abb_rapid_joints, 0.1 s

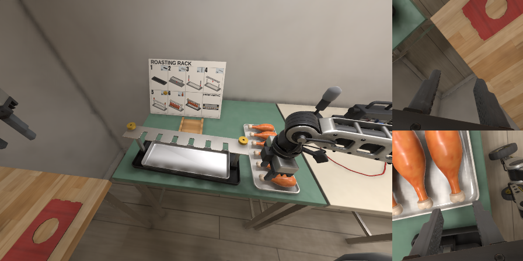R joints 65 71 -83 129 -107 82 160, 318 -263 83, 0 0 -100, -98 19 0, 40. L joints 68 83 -51 104 -88 107 -132, 367 437 252, 0 0 -100, -46 89 0, 45. Torso joints 490. Base. Head -4 46. Camera 120 -5 504, 69 -5 -72, -7 -100 0
T_ROB_R: MoveAbsJ [65.1,70.9,-83.4,129.4,-107.2,82.2,160.0], vmax, fine, tool0;
T_ROB_R: g_MoveTo 40.2;
T_ROB_L: MoveAbsJ [68.1,83.0,-51.4,104.3,-88.2,107.1,-131.6], vmax, fine, tool0;
T_ROB_L: g_MoveTo 45.5;
Set_torso [490.0];
Set_base [0.0,0.0,0.0];
Set_head [-4.0,45.9];

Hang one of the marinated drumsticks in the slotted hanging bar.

T_ROB_R: MoveAbsJ [64.1,70.7,-83.9,128.9,-108.3,81.3,160.0], vmax, fine, tool0;
T_ROB_L: MoveAbsJ [68.2,83.0,-51.4,104.3,-88.2,107.2,-131.6], vmax, fine, tool0;
Set_base [0.1,-0.1,0.0];
Set_head [-3.9,45.8];
